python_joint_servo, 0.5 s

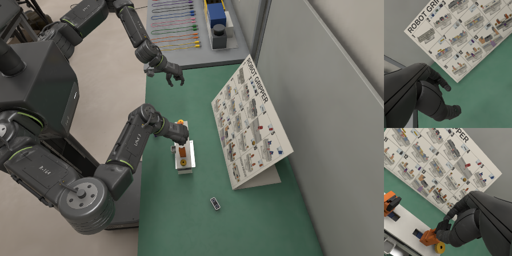R joints 94 42 -105 120 48 -73 88, 502 -107 209, 0 0 -100, 100 1 0, 9, tips 13 23 105, 13 53 105, 6 37 55, -8 35 49, -18 33 45. L joints 110 54 -125 125 48 -59 87, 495 196 201, 0 0 -100, -100 -1 0, 18, tips 13 -18 105, 13 -61 106, 5 -37 62, -8 -34 55, -18 -33 50. Torso joints 799. Base. Camera 562 -533 912, -2 56 -83, 100 -7 -7
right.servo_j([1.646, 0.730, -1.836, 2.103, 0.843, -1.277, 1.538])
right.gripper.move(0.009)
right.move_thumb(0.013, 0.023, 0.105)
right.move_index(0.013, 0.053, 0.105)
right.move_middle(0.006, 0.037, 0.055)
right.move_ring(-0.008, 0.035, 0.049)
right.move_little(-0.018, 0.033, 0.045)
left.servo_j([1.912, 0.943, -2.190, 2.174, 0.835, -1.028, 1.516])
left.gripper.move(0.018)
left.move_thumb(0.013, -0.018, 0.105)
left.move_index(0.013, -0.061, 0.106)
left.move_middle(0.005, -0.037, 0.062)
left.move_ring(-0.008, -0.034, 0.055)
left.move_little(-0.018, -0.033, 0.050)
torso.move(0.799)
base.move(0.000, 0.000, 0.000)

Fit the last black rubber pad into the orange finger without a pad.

right.servo_j([1.664, 0.715, -1.883, 2.093, 0.835, -1.253, 1.573])
right.gripper.move(0.000)
right.move_thumb(0.013, 0.030, 0.103)
right.move_index(0.014, 0.047, 0.103)
right.move_middle(0.005, 0.037, 0.055)
right.move_little(-0.018, 0.034, 0.045)
left.servo_j([1.910, 0.943, -2.192, 2.173, 0.832, -1.026, 1.518])
torso.move(0.800)
